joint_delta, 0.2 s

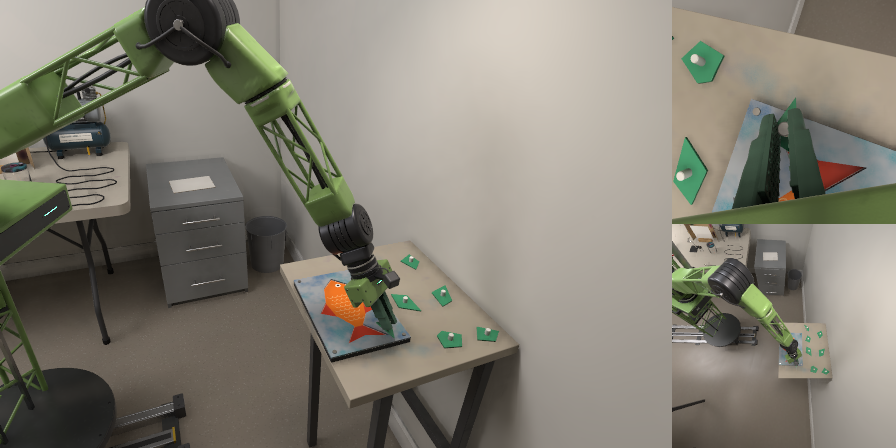R joints 2 57 92 98 -13 111, 1055 -93 54, 47 -24 -85, -55 -83 -7, 10. Torso joints 735. Base. Camera 932 -793 695, -1 87 -49, 100 5 6

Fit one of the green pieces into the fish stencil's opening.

R485501499553433534490 B500500500
